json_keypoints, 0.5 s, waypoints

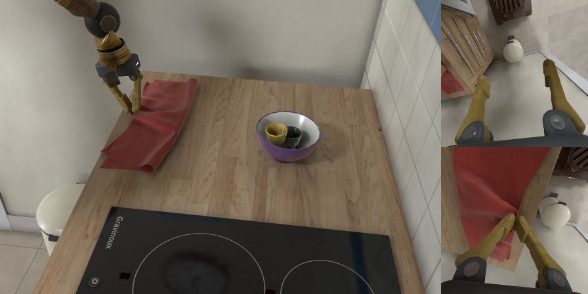R 431 -413 34, -2 -21 -98, 8 98 -21, 1. L 428 -40 248, 0 1 -100, 0 100 1, 100. Camera -428 -702 640, 77 7 -63, 11 -99 3
{"right": {"points": [432.7, -388.3, 151.2, 430.1, -423.6, 36.0, 431.7, -402.8, 31.6]}, "left": {"points": [428.2, -40.7, 367.5, 428.1, 19.9, 247.8, 428.1, -100.1, 247.2]}}

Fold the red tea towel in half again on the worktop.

{"right": {"points": [433.6, -386.1, 142.4, 431.0, -420.8, 27.1, 432.5, -401.3, 23.0]}, "left": {"points": [428.0, -40.6, 367.6, 428.1, 20.0, 247.9, 428.0, -100.0, 247.3]}}
